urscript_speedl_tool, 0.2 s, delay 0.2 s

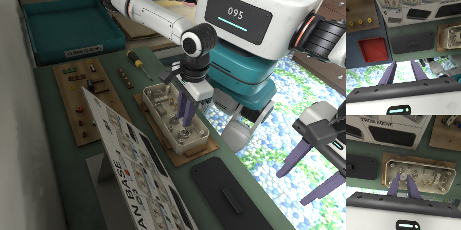R 79 508 447, 0 100 1, -47 -1 88, 24. L 274 394 193, 0 100 0, -48 0 88, 50. Base. Camera 583, 7 74 67, 100 -9 0

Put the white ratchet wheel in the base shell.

speedl(in_tool([-0.001, -0.004, 0.029, 0.00, 0.00, 0.00]), a=5) # right
rq_move(255) # right
speedl(in_tool([0.000, 0.000, 0.000, 0.00, 0.00, 0.00]), a=5) # left
rq_move(156) # left
set_base([0.000, 0.000, 0.00])
